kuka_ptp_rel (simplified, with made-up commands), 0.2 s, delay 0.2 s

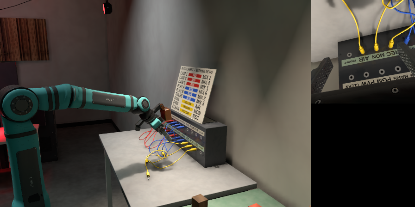R joints -32 -7 111 -20 41 32, 633 300 167, 61 12 -79, -19 98 0, 110. Camera 386 -944 604, 15 97 -20, 99 -16 -1

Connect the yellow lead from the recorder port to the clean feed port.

PTP_REL {A1 -1.16, A2 -1.31, A3 -0.06, A4 0.51, A5 2.70, A6 0.06}
